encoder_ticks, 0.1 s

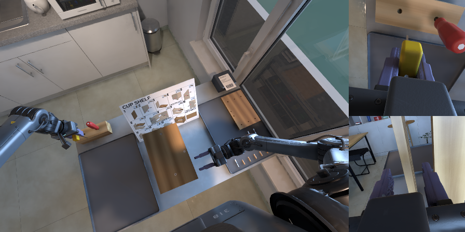R joints -5 55 -57 90 -28 55 -1, 180 -143 190, 5 100 0, 100 -5 0, 47. L joints 80 37 -119 61 -56 9 119, 559 372 193, 0 0 -100, -1 -100 0, 26. Torso joints 655. Base. Camera 209 -22 961, 30 -13 -94, -40 -92 0
1987,2670,1398,3073,1726,2670,2031,47,2957,2464,698,2737,1416,2148,3397,26,655,0,0,2048

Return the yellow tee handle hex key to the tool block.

1975,2681,1397,3076,1730,2678,2023,47,2958,2463,699,2736,1415,2148,3397,0,655,10,5,2048
